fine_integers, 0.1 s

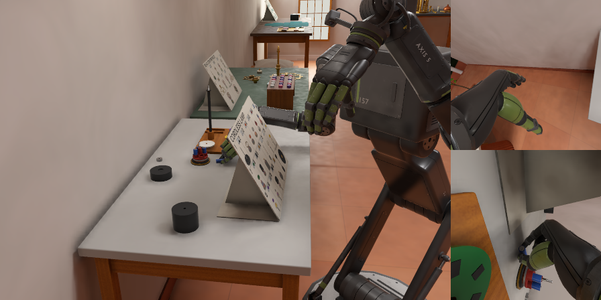R 297 -525 14, 63 -33 -70, 46 89 0, 5, tips 15 32 124, 16 59 126, 7 44 69, -10 40 61, -21 40 56. L 549 215 436, 0 0 -100, -100 0 0, 96, tips 15 12 123, 21 -106 124, 4 -106 125, -13 -107 122, -28 -104 102. Base. Camera 1148 733 708, -52 -76 -40, -82 58 -3
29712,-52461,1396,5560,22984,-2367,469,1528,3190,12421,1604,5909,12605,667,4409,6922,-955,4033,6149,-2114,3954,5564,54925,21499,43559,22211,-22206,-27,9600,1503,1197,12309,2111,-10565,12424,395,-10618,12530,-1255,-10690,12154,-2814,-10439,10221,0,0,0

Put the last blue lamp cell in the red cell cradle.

29747,-52496,1627,5558,22981,-2371,0,1593,3667,12300,1666,5450,12485,663,4398,6892,-964,4043,6185,-2069,3924,5599,54915,21502,43562,22206,-22201,-33,9600,1502,1196,12309,2112,-10565,12424,395,-10618,12530,-1256,-10691,12154,-2815,-10439,10221,9,3,3
